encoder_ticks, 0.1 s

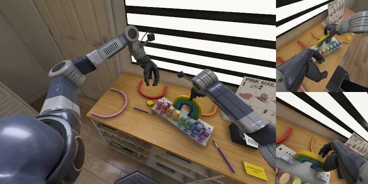R joints 20 73 -73 80 34 -91 70, 609 -99 186, 1 0 -100, 94 -34 0, 19, tips 15 30 125, 24 65 126, 6 63 126, -10 40 66, -21 39 60. L joints 39 90 -71 67 114 -93 18, 499 129 305, -64 -31 -71, -74 52 43, 33, tips 15 -23 124, 23 -71 125, 7 -71 125, -10 -40 66, -21 -39 60. Torso joints 550. Base. Camera 109 33 653, 64 28 -72, 40 -92 0
2274,2883,1219,2958,2438,1009,2849,19,15,30,125,24,65,126,6,63,126,-10,40,66,-21,39,60,2490,3071,1235,2815,3350,994,2258,33,15,-23,124,23,-71,125,7,-71,125,-10,-40,66,-21,-39,60,550,0,0,2048

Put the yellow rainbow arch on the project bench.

2277,2873,1214,2958,2432,1018,2847,11,15,35,124,24,60,126,6,60,125,-10,40,66,-21,39,59,2490,3071,1235,2815,3350,994,2258,33,15,-23,124,23,-71,125,7,-71,125,-10,-40,66,-21,-39,60,550,0,0,2048
